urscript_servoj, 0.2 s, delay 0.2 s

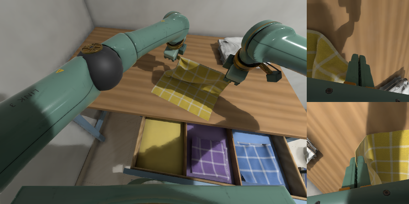R joints 82 58 -71 119 98 -115 37, 518 -293 915, 35 -15 -93, -78 49 -37, 2. L joints 93 -20 -87 25 88 -70 -53, 689 -107 884, 44 -17 -88, 75 -47 47, 2. Torso joints 254. Base. Head 0 57. Camera 172 0 1274, 54 0 -84, 0 -100 0
servoj([1.4291, 1.0077, -1.2398, 2.0748, 1.7103, -2.0041, 0.6375]) # right
rq_move(251) # right
servoj([1.6280, -0.3404, -1.5100, 0.4355, 1.5414, -1.2301, -0.9311]) # left
rq_move(251) # left
set_torso([0.254])
set_base([0.000, 0.000, 0.0000])
set_head([-0.0016, 0.9964])

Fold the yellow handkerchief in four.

servoj([1.4424, 1.0084, -1.2401, 2.0803, 1.7290, -2.0180, 0.6483]) # right
rq_move(255) # right
servoj([1.6224, -0.2898, -1.5292, 0.5423, 1.5233, -1.2397, -0.8629]) # left
rq_move(255) # left
set_base([0.000, 0.000, 0.0004])
